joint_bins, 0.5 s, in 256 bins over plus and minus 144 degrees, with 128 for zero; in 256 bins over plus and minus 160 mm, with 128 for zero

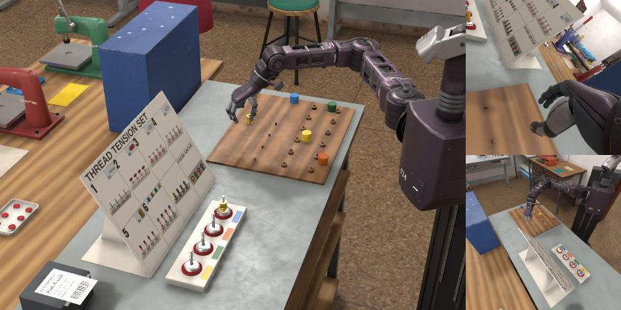R joints 86 100 -84 99 90 -55 2, 404 -496 108, 0 0 -100, 100 -4 0, 34, tips 12 16 104, 20 62 105, 5 63 105, -8 34 55, -18 33 50. Torso joints 603. Base. Camera 834 1130 1127, -19 -80 -57, -97 25 -2

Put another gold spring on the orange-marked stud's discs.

128 129 125 107 145 128 100 109 128 128 128 128 128 128 128 128 128 128 128 128 128 128 128 128 128 128 128
